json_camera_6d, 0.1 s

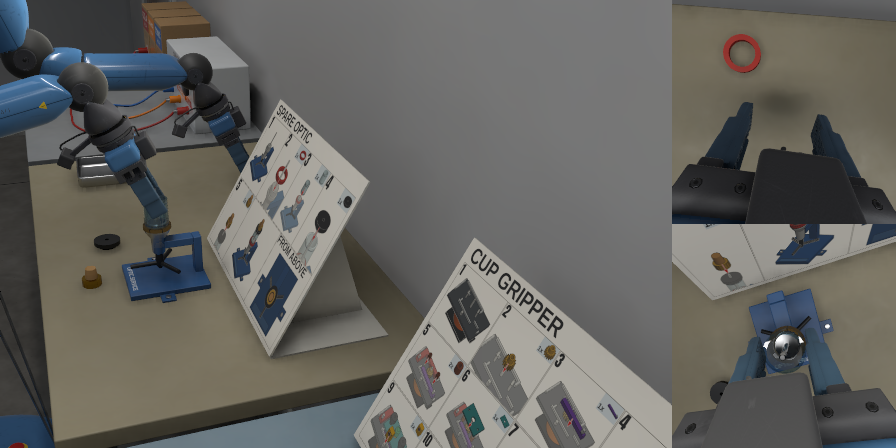R -300 -35 1374, 39 78 49, 25 42 -87, 44. L -200 -135 1786, 40 79 47, 22 42 -88, 64. Base. Camera 702, 2 -91 -42
{"right": {"position": [-0.300, -0.035, 1.374], "rotation": [0.886, -0.464, 0.029, 0.247, 0.419, -0.874], "gripper": 0.044}, "left": {"position": [-0.200, -0.135, 1.786], "rotation": [0.891, -0.454, 0.006, 0.219, 0.418, -0.881], "gripper": 0.064}, "base": [0.000, 0.000, 0.000]}

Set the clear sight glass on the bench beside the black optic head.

{"right": {"position": [-0.301, -0.035, 1.373], "rotation": [0.885, -0.465, 0.028, 0.248, 0.419, -0.874], "gripper": 0.030}, "left": {"position": [-0.200, -0.135, 1.786], "rotation": [0.891, -0.454, 0.006, 0.219, 0.418, -0.881], "gripper": 0.064}, "base": [0.000, 0.000, 0.000]}
